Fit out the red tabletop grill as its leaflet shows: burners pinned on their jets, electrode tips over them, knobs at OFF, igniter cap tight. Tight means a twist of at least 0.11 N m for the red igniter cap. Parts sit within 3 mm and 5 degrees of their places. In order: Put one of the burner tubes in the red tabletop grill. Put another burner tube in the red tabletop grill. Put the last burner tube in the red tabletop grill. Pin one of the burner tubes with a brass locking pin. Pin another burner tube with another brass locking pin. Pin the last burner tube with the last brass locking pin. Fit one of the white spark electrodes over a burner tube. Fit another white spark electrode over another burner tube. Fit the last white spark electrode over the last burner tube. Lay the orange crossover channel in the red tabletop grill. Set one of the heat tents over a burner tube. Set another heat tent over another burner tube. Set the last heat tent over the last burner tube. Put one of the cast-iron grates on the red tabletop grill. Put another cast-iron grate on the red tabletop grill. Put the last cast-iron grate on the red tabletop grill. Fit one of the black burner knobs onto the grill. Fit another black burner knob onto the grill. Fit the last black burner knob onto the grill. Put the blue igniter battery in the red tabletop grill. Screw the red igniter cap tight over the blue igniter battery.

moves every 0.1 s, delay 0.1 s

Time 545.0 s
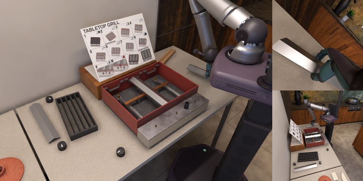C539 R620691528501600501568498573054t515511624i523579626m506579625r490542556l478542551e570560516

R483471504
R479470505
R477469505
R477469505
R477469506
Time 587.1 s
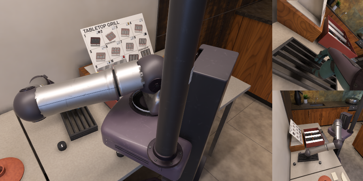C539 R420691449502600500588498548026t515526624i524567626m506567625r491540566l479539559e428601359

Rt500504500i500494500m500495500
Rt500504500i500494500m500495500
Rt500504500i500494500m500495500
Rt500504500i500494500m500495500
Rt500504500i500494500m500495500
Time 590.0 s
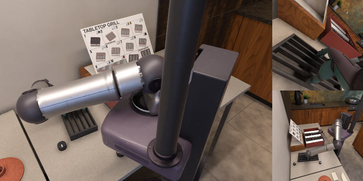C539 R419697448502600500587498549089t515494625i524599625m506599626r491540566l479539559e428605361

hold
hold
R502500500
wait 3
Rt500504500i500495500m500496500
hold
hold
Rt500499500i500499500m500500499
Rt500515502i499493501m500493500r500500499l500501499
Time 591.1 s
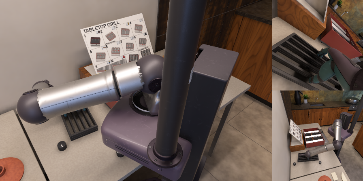C539 R420698448502600500587498549084t515497625i524596625m506596626r491540566l479539559e428605361

Rt501532500i499485501m500485499r500500497l500500498
Rt502543497i499478501m499479498l501500497
Rr499500497l501500497
Rt502541496i499477500m499479498r499500497
Rl500500498
Rr500500497l500500498
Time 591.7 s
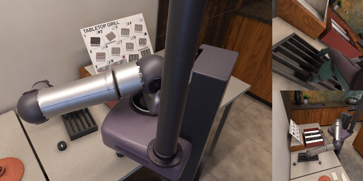C539 R419698448502600500587498549080t515500625i524595626m506595625r490540562l479539556e428605361

hold
Rr500501497l500501498
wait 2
R501498500r500501498l500501498
R501497500
R501495500
R501494500
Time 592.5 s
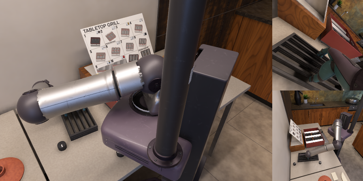C539 R420698448502600500587498549079t515500625i524594626m506595625r490542557l478541551e428605361

R501494500r500501499l500501500
R501493500
R501492500
hold
R502493501
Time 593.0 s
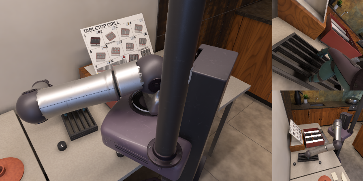C539 R419697448502600500587498549079t515500625i524594626m506595626r490543556l478542551e428604360

hold
hold
hold
hold
R501493501
R501491501
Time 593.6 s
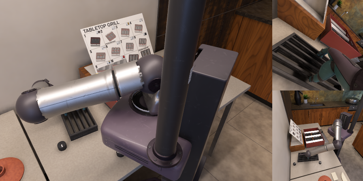C539 R420696448502600500587498549079t515500625i524594626m506595626r490543556l478542551e428604360

R501489501
R501485500
R501485500
R501486500
R502489500t501541496m500479498
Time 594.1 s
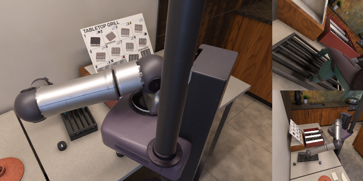C539 R419693448502600500587498549079t515500625i524594626m506595626r490543556l478542551e428601359

R502491500
hold
hold
hold
hold
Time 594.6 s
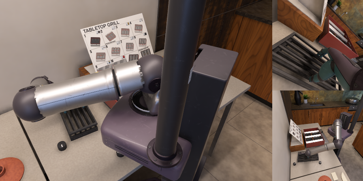C539 R420692448502600500587498549079t515500625i524594626m507595626r490543556l478542551e428601359

hold
hold
hold
R501491501
R502486500
R503482497e501496494
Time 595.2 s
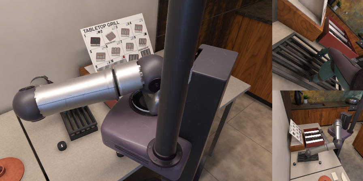C539 R420691448502600500587498549079t515500625i524594626m507595626r490543556l478542551e428600359

R505482494e502495490
R507482491e502494488
R507483490e501491488
R507482490e501489488
R507481490e502489487
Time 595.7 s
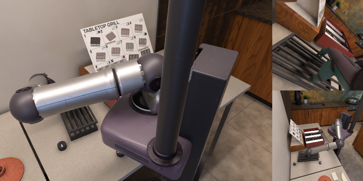C539 R421686446502600500587498549079t515500625i524594626m507595626r490543556l478542551e428598355

R507481490e502488488
R508481490e502488489
R510481490e503488487
R514480490500499500500e504487485
R517480489500498500500e505486483
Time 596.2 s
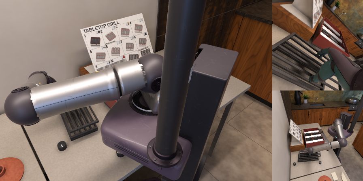C539 R424679441502600500587498549079t515500625i524594626m507595626r490543556l478542551e430593348

R519481489e506486482
R519481488500498500500e506486483
R519481488500498500500e507486482
R519481488500497500500e507486482
R520481488e508483483
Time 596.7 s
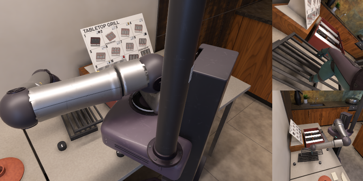C539 R432673436502600500586499552079t515500625i524594626m507595626r490543556l478542551e432587341

R521484490500497500500
R523488492500497500500
R524490494499496500500
R525491495499496499500
R525491495499495499500
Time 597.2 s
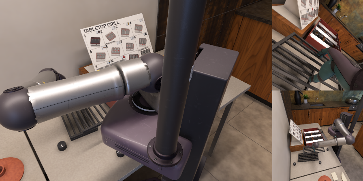C539 R439670433501600500583499555079t515500625i524594626m507595626r490543556l478542551e434583336

R526491494499495499500
R526490494499496500500
R525490494499496500500t503540496i498477500
R523491497e505491494
R521493499e503495497
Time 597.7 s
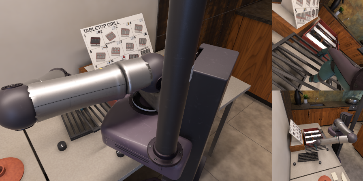C539 R449667430502600499580499560079t515500625i524594626m507594626r490543556l478542551e436578333

R517494501e502497498
R513494501e501496499
R509495501e500496501
R506495501e500497500
Re500498500
